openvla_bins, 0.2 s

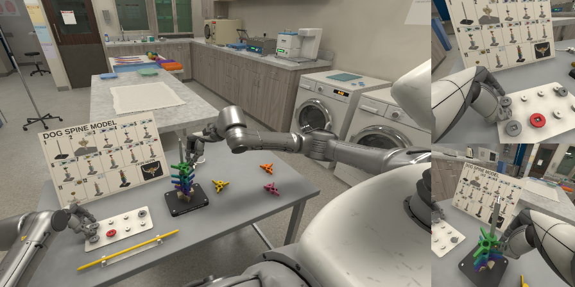R -92 67 787, -31 90 30, -63 -43 64, 0, tips 17 44 134, 18 59 135, 7 48 68, -11 46 60. L -416 276 727, 44 62 65, 47 45 -76, 21, tips 14 -25 134, 16 -76 136, 7 -47 80, -11 -44 71. Base. Camera 1394, 0 -86 -51

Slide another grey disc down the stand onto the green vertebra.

128 133 131 128 128 128 0 128 128 128 128 128 128 128 128 128 128 128 128 128 128 128 128 128 128 51 128 128 128 128 128 128 128 128 128 128 128 128 128 128 128
